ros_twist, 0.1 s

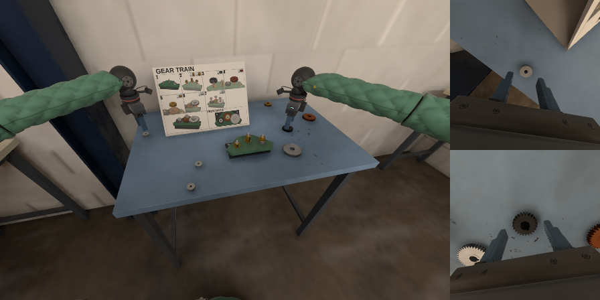R 838 -282 42, 0 0 -100, 87 -49 0, 69. L 763 409 59, 0 0 -100, -71 -71 0, 44. Camera 146 5 490, 73 3 -68, 4 -100 0

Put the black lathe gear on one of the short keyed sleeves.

right_twist: {linear: {x: 0.004, y: -0.008, z: -0.058}, angular: {x: 0.07, y: 0.02, z: 0.00}}
right_gripper: {position: 0.069}
left_twist: {linear: {x: 0.000, y: 0.000, z: 0.000}, angular: {x: 0.00, y: 0.00, z: 0.00}}
left_gripper: {position: 0.044}
